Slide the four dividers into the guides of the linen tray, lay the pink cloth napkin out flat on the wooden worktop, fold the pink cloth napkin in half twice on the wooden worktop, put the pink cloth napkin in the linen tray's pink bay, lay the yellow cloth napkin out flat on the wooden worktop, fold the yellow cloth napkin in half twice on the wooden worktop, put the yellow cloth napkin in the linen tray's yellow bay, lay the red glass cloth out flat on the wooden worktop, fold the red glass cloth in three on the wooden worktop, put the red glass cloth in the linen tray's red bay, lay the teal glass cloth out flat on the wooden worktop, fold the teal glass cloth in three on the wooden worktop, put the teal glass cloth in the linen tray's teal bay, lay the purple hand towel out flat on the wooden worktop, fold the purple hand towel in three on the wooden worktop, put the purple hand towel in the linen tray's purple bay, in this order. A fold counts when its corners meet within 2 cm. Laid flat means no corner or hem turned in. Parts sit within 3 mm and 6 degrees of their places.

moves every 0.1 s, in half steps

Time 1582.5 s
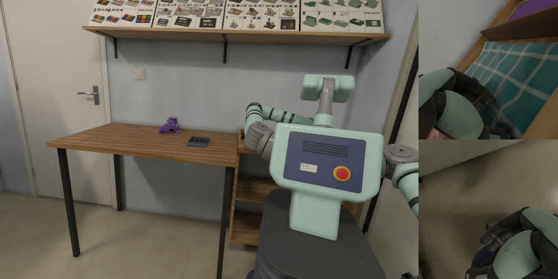C515 R665685413476531592524594475033t513516604i518562605m503562605e652586347 L643578540509597521463523410033t513484604i518438605m503438605e560529536

L502498498
L502498498
L502498498
L502498498
hold
hold
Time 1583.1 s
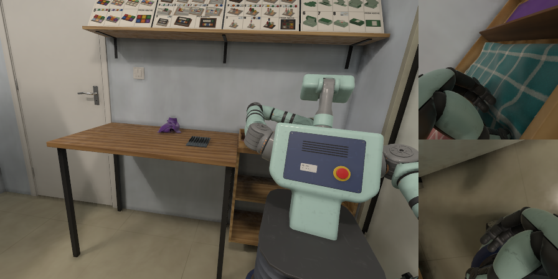C515 R665685413476531592524594475033t513516604i518562605m503562605e652586347 L643578540509597521463523410033t513484605i518438605m503438605e561529536

hold
Lt501501501
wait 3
L500498498
Lt502501500
L500498500
L500496500
hold
L500494498t502500499
L498490498t501500499
L498488498
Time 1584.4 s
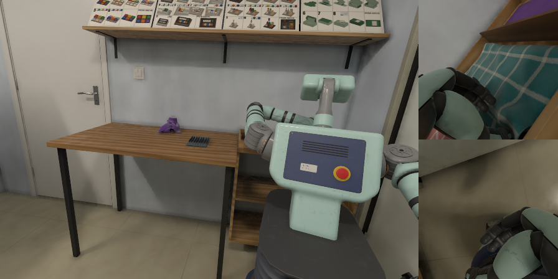C515 R665685413476531592524594475033t513516604i518562605m503562605e652586347 L644577540509597521463523410034t514484604i518438605m503438605e561528536

Lt499500500
L498494500
hold
hold
hold
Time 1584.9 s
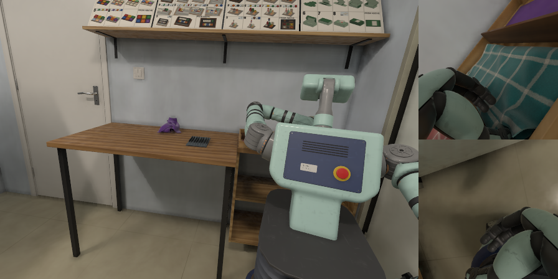C515 R665685413476531592524594475033t513516604i518562605m503562605e652586347 L644576540509597521463523410034t513484604i518438605m503438605e561528536

L498484496498500500500
L496472497
L494462497496500502500
L493458495494500503500
L491454495494500503500
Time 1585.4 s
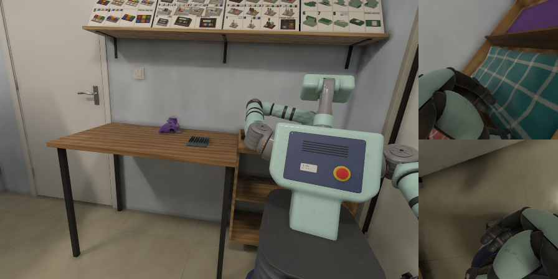C515 R665685413476531592524594475033t513516604i518562605m503562605e652586347 L643569539508598519463520409034t513484604i518438605m503438605e560524534

L487452495494500503500
L485452494
L485454492498500500500
L485456490498502500500
L483456490
